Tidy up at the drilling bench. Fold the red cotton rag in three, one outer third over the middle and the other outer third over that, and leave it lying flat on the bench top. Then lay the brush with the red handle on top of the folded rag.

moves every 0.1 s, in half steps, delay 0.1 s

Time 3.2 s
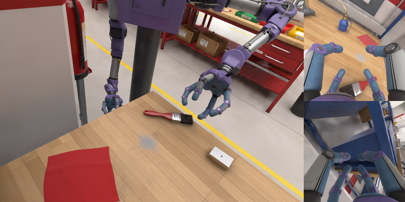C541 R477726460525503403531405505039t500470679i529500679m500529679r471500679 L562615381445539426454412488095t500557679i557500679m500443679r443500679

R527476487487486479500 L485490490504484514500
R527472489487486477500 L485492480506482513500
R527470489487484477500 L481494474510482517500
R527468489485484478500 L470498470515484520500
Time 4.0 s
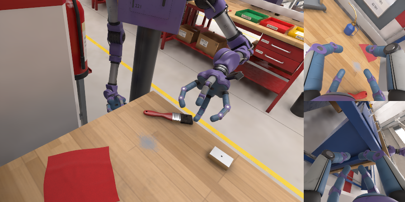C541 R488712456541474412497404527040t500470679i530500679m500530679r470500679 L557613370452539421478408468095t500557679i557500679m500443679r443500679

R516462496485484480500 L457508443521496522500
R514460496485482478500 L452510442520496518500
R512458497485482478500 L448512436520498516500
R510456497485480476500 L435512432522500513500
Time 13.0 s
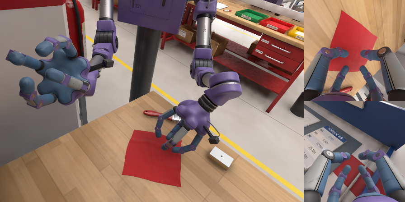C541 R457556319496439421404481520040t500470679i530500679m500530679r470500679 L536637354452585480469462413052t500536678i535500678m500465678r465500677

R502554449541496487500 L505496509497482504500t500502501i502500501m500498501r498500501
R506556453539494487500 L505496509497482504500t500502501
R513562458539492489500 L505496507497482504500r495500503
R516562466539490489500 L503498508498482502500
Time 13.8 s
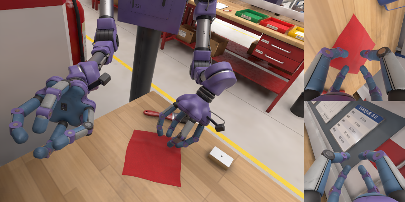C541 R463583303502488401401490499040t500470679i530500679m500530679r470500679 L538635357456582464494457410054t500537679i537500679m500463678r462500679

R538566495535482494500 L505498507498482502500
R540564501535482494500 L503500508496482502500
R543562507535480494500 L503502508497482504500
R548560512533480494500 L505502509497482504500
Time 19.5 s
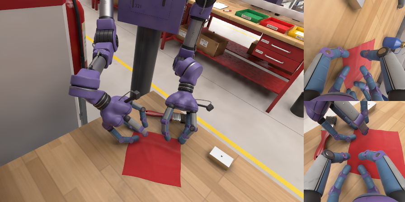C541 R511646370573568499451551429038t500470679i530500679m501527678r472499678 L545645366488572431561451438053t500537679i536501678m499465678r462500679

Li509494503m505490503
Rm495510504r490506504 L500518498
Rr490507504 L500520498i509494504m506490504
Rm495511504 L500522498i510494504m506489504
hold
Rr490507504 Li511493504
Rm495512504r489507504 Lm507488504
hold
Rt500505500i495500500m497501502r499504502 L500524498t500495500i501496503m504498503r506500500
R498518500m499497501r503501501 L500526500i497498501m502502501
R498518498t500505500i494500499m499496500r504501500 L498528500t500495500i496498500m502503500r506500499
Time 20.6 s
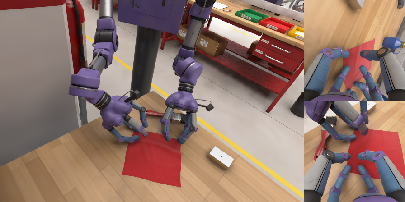C541 R511646370573568500451551429032t500474679i527500679m502525679r474498678 L545646366488572431561451438045t500533679i531503678m498469678r466500679

R499516496t500505500i494500499m498496500r504502500 L496524501t500495500i496497501m502503501r506500500
R498514496t500505500i495500500m498497501r503502501 L496520502t500495500r506500500
R498512496t500505500i496500500 L497518504t500495500i500496502m503499503r505500500
R497512494t500505500i495500500m498499502r502503502 L495518505t500495500i500496502m504499503r506500499
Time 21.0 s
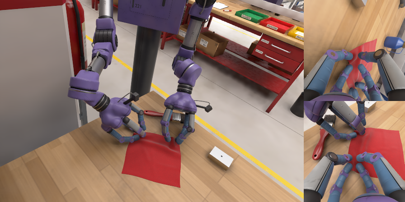C541 R510647369573568500452552429018t500480679i521500679m502517677r482497677 L544647367488572431561451438031t500527679i522504676m496477676r472500679

R497510494t500505500i495500500m498498502r502503502 L495518505t500495500i500496503m504499503r506500500
R498510496t500505500i495500500m498499502r502503501 L496516502t500495500i500496503m504499503r505500500
R498512496t500505500i495500500m498498502r503503501 L496516502t500495500i500496503m504498503r505500500
R496512497t500505500i495500500m498498501r503503501 L496516502t500495500i500496503m504499503r506500500
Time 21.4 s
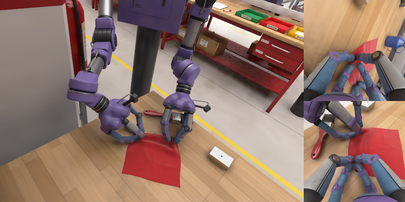C541 R510648368573568500452552429006t500485679i516500679m502511677r487497678 L543648368488572431561451438018t500521679i516505676m496484675r479500679

R495510495t500506500i494500500m498498502 L497516504t500495500i500495503m504499504r506500500
R495510495t500507499i493501499m498497501r504504501 L497516504t500495500i500495503m504498504r506500500
Rt500509498i492501498m498496500r505504500 L494516503t500495500i499495502m504499503r506500499
R496512499t500510498i490501500m499494502r506504500 L494516503t500494500i499496502m504500503r507500499
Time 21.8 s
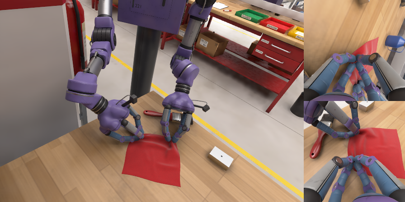C541 R509648367573568500452552429002t500487682i513499681m502509679r489496680 L543649368488571431561450438008t500516680i510504677m496489676r484501680

R498512498t500512498i489501499m498493501r508504501 L495518505t500493499i498496502m504500503r507499499
Ri488502497m498493499r510504499 L495518505t500492498i497496501m503501502r507499499
Rt500514494i485502494m498491496r511505495 L495520505t500490498i496495501m503502502r509498499
Rt500524488i472502486m498477488r523505486 L495520505t500489497i494495502m503503501r511498500
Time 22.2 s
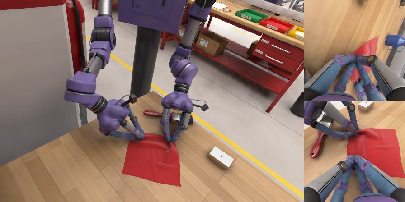C541 R509647367574568500452552429002t500486685i513498685m502508683r490495683 L542649369488571430561450439005t500516682i509505679m496491678r486502682

Rt500534481i458502474m498463477r536505475 Lt500487497i493495501m504505502r512498498
Rt500540475i450503464m498454466r545505465 L494522503t500485496i493495499m504507501
Rm499455467 L496524501i494494498m504508499
Ri451503465 Lt500475487i478494489m504518489r526496487
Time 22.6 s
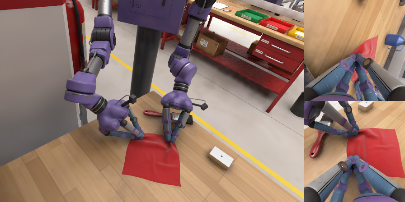C541 R509648366574568500452552429000t500488684i510497684m501506682r490495683 L541648370488570430561450439004t500517686i508507683m497494682r489505684

Lt500464479i463493477m503533477r541495475
Lt500457473i453493466m504542467r550495464
hold
hold
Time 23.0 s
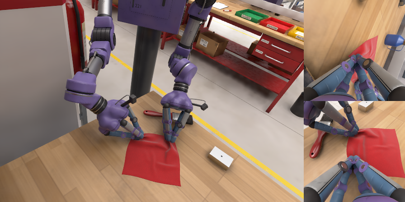C541 R509648366573568500452552429000t500488684i510497684m501506682r490495683 L541648370488570430561449439003t500516685i507506682m496493682r492506682

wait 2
R498496502500504502500 L498500498514500498500
R498480500500510502500 L499476494520500497500
R497470494500514500500 L498468484522500497500t500459474m503543467r547495466
R499472492500512500500 L497470478522500497500
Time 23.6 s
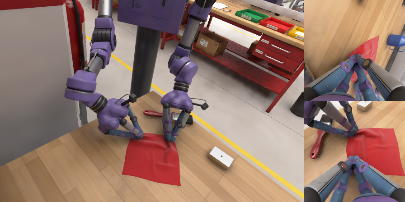C541 R508645366573568496448552432000t500489684i510497684m500506682r490496683 L541645369489576436560454435003t500514685i507503683m497491683r493504682

R496482486500512500500 L496480468522500497500
R496484482500512500500 L497482462520500497500
R496486480500514500500 L497486460520500496500
R495488478500514500500 L494488456520502496500
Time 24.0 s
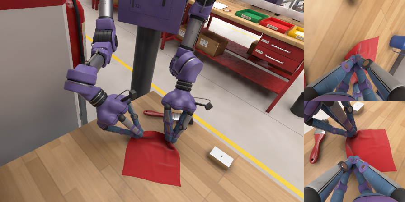C541 R508641363572568490442552437000t500489684i510497684m500506682r490496683 L541642363491585448560462429004t500514685i507503683m497491683r493504682

R495492478500512500500 L492492455520502497500
R497494476500512500500 L494494452520500497500
R497500476500514500500 L494498452518500498500
R497502478500514498500 L493500457518500496500
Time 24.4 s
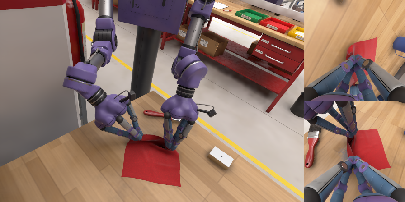C541 R507639358571569484437552442000t500489684i510497684m500506682r490496683 L539641353493592460558472424004t500514685i507503683m497490683r493503682

R496504482500514500500 L493502461518500496500
R496506482498512500500 L493504463518500496500
R498508486498512500500 L496508466518500498500
R498510488500514500500 L496512472518500498500
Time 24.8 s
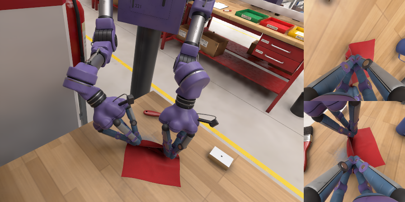C541 R506640354569568477432552448000t500489684i510497684m500506682r490496683 L538642346495596473558481421004t500514685i507503683m497490683r493503682

R499514492500514500500 L499516480518500496500
R499516496500512500500 L498516488516500496500
R502512500500508500500 L499512494510500499500
L500504498
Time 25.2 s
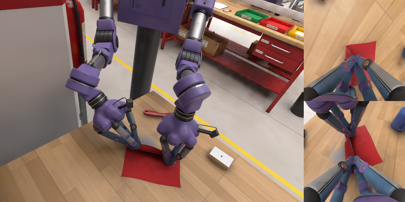C541 R506644352567569471427552455000t500489684i510497684m500506682r490496683 L538645342498599486557490419004t500514685i507503683m497490683r493503682

hold
hold
hold
hold
hold
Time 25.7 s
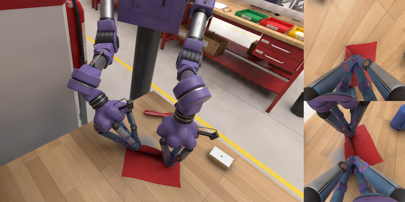C541 R506644352567569471427552455000t500489684i510497684m500506682r490496683 L538645342497599486557490419004t500514685i507503683m497490683r493503682

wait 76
R500496502500496500500 L501492504504500499500
R503492506500492500500 L501484510508500499500
R503490508500490500500 L502480514510500499500
R503490512500488500500 L504478518510500499500
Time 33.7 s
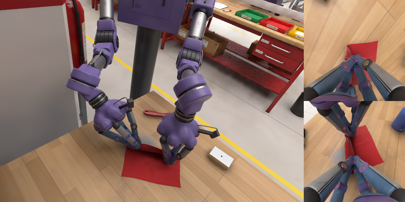C541 R506642353568569474429551452000t500489684i510497684m500506682r490496683 L538643344498599490557493418004t500514685i507503683m497490683r493503682

R504490514500486498500 L504478520512500497500
R506492515500486500500 L505480524512500497500
R506494517500486500500 L504484528510500499500
R506494517500484500500 L506486530508500499500
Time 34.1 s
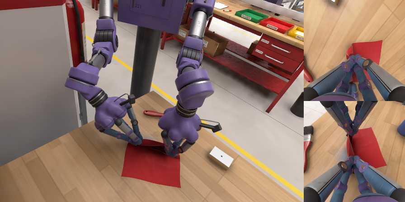C541 R508640357570568480434551445000t500489684i510497684m501506682r490496683 L539638349500600497557498418004t500514685i507503683m497490683r494503682

R506496517502484500500 L506490530506500499500
R504498516502486500500 L504498530
R504500514500488500500 L505502528
R503502512500490500500 L505504522
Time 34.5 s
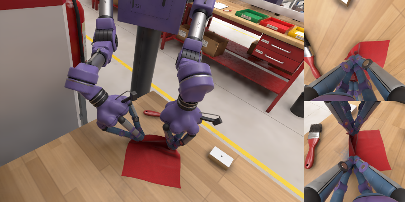C541 R509640360572568487440552439000t500489684i510498684m501506682r490496683 L540637356500600499557499418004t500514685i507503683m497490683r494503682

hold
L501502504
R500500500500498500500
hold
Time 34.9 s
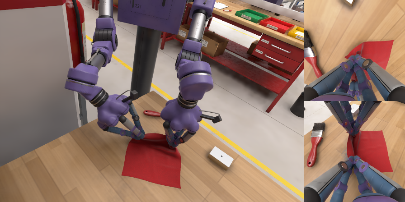C541 R509640361572568489442552437000t500489684i510498684m501507682r490497683 L541638357500600499557500418004t500514685i507503683m497490683r494503682

hold
hold
hold
hold
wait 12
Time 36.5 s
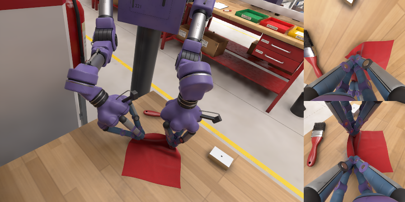C541 R509640361572568490442551437000t500489684i510498684m501507682r489496683 L541638357500600500557500418004t500514685i507503683m497490683r494503682

hold
hold
hold
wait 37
R499500496500502498500 L501500494500492500500
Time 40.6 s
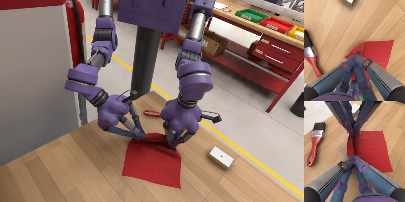C541 R509640361572568490442551437000t500489684i510498684m501507682r489496683 L541638357500600500557500418004t500514685i507503683m497490683r494503682

R501500492500504498500 L505500489500484500500
R501500490500504498500 L506500485500476500500
R501500490500506498500 L506500485500472500500
R500500488500506498500 L506500483500470500500
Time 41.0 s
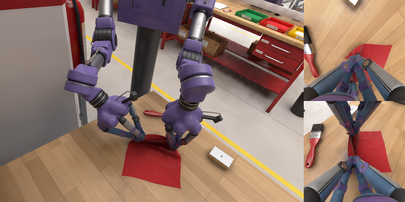C541 R509640359573567487441552438000t500489684i510498684m501507682r489496683 L542638354500600500569500428004t500513684i507503683m497490683r494503682

R500500486500508498500 L506502481498468500500
R502500486500508498500 L510504481498466500500
R502500486500508498500 L510502481498464500500
R502500486500508498500 L510502481498462500500
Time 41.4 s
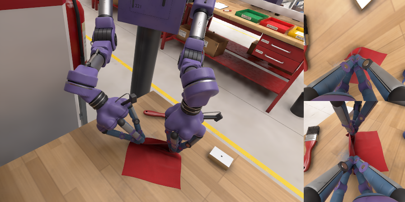C541 R510640356573566484439553442000t500489684i510498684m501507682r489496683 L543638350500600499585500447004t500513684i507502683m497490683r493503682

R502500486498510498500 L508504481498462498500
R502504488498510498500 L508506481496462499500m503546465
R502504488500510498500 L508508483496464499500
R502504488500510498500 L508510485496464499500
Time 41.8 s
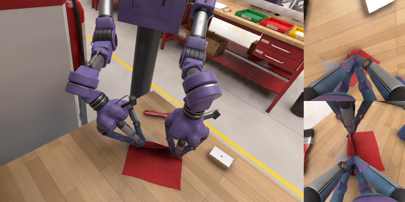C541 R510640353573565478436554446000t500489684i510498684m501507682r489496683 L545640346501600498596498472004t500513684i507502683m497490683r494503682

R502506488500510500500 L506510485496466499500
R503506490498508500500 L504510487496470497500
R505506489498508498500 L505512489498472496500
R503506492500508498500 L503510490498476498500
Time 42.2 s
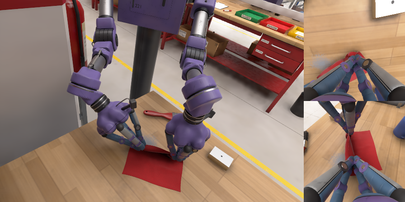C541 R511642351572565474433554449000t500489684i510498684m501507682r489496683 L546642343504600496600496495004t500513684i507502683m497490683r494502682

R503506494500506500500 L505508491498480498500
R501504496500504500500 L503504496498488498500
hold
hold
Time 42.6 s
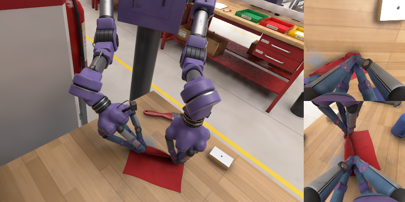C541 R511642350571564471431554452000t500489684i510498684m501507682r489496683 L547643342505600496600495505004t500513684i507502683m497490683r494502682

hold
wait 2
L501496504500510500500
R500498502 L501492508500522500500
L499490508500530502500
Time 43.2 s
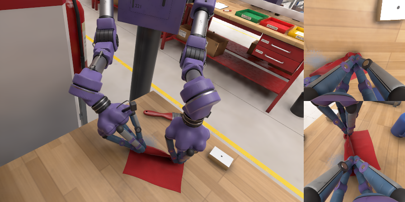C541 R511642350571564471431554452000t500489684i510498684m501507682r489496683 L547642343505600495600495500004t500513684i507502683m497490683r494502682

R500498502500498500500 L499490506502534502500
L499492504502536502500
R498500500 L499492504502536500500
R498500500500500502500 L497492504502536500500
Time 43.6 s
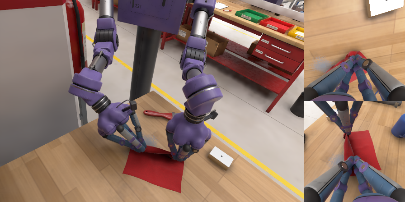C541 R511642350571564472432554451000t500489684i510498684m501507682r489496683 L547640344503600495597496476004t500513684i507502683m497490683r494502682

L494492503502536502500
R500498500500498500500 L496492501504536501500
L496492501504536501500
R498500500 L494492499504536501500
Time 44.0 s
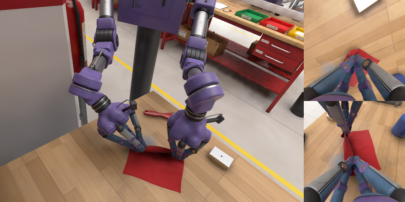C541 R511642350571565473432554450000t500489684i510498684m501507682r489496683 L546639345501600497585498448004t500513684i507502683m497490683r494502682

L494492499506536501500
R500502500500500502500 L494494497508534501500
R500502500 L491496493512534500500
R500500500 L491496493510536499500
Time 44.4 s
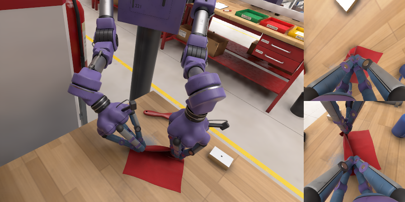C541 R510642350571565473432554450000t500489684i510498684m501507682r489496683 L544637344500600502572501430004t500513684i507502683m497490683r494502682

R498500500500502500500 L491496493504536499500
L493500493500536500500
R500502500 L495502493500536500500
R500502498 L495504493500536500500
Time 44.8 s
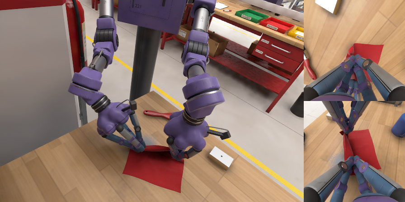C541 R510642350570565472431553451000t500489684i510498684m501507682r489496683 L543637343502600505551504414004t500513684i507502683m497490683r494502682

R500502498500502500500 L495504493498534500500
R500500498 L497508492500530500500
L497510492500524500500
L497506494500514500500
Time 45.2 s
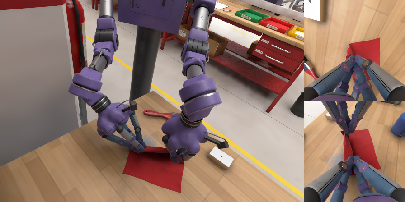C541 R510643350570565472431553452000t500489684i510498684m501507682r489496683 L542638341503600505529504404004t500513684i507502683m497490683r494502682

hold
hold
hold
hold
hold
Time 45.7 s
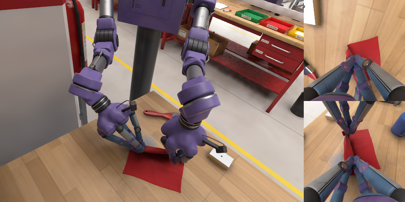C541 R510643350570565472431553452000t500489684i510498684m501507682r489496683 L542639341503600505526504403004t500513684i507502683m497490683r494502682

L501502494498500502500
L502506488496500502500
L504508483494500503500
L502510484492500503500
L502514486491500505500
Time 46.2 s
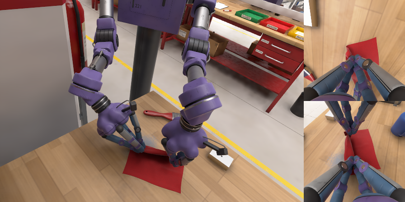C541 R510643350570565472431553452000t500489684i510498684m501507682r489496683 L542640338501600502525502403004t500513684i507502683m497490683r494502682

L505518489491500505500
L505516491493500505500
L501516494494500503500
hold
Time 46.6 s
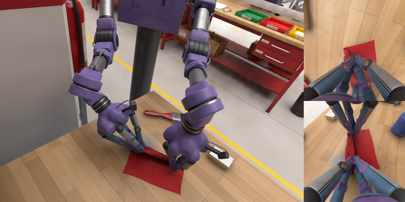C541 R510643350570565472431554452000t500489684i510498684m501507682r489496683 L542644336498600497526497403004t500513684i507502683m497490683r494502682

hold
hold
hold
hold
L500500498t500464478i456498468m503544467r544498469
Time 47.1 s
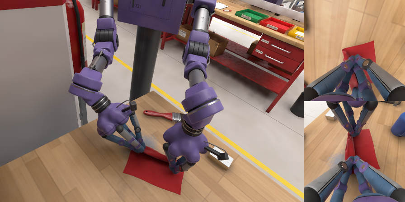C541 R510643350570565472431553452000t500489684i510498684m501507682r489496683 L542644335498600496526496403004t500513684i507502683m497490683r494502682

L499498494498500502500t500476484i473498482m503528479r527498482
L497496492t500499492i502498496m503500494r499498494
L497494492498500502500t500512495i517498496m503484498r482498498
L497494492496500501500t500512498i522498499m504484496r478498499
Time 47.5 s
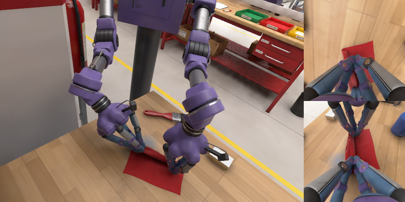C541 R510643350570565472431553452000t500489684i510498684m501507682r489496683 L542644334497600495526496403009t500515681i509502681m496487681r492501680

L499496492t500510499i521499497m504484497r482499499
L497496492498500502500i509500500m501494499r492500500
L495494493498500502500t500501499i501500500m500499501r499500499
L497496494i498500501m499502501
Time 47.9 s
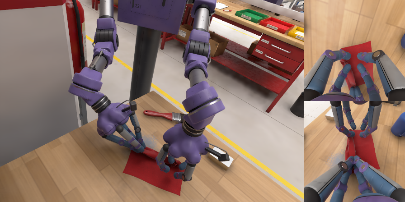C541 R510643350570565472431553452000t500490684i510498684m501507682r489496683 L541643333496600493526494404035t500526679i529500678m501472678r474500679

L497498494498500500500
Li498500500
Li499500500
hold
